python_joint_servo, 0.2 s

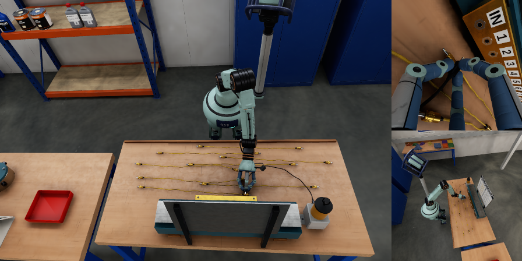R joints -16 37 123 27 -48 51, 578 87 30, 85 -10 -52, 16 -89 43, 10, tips 0 -13 146, 11 6 145, -12 8 147. Torso joints 280. Base. Camera 1204 -18 1310, -62 -11 -78, -6 99 -10
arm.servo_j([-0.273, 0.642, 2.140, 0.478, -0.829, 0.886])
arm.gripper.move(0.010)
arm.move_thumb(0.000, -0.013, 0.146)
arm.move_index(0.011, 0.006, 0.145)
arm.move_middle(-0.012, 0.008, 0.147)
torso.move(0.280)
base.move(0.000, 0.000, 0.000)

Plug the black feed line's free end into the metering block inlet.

arm.servo_j([-0.274, 0.612, 2.147, 0.489, -0.809, 0.870])
arm.gripper.move(0.000)
arm.move_thumb(0.000, -0.011, 0.145)
arm.move_index(0.008, 0.005, 0.145)
arm.move_middle(-0.008, 0.005, 0.145)
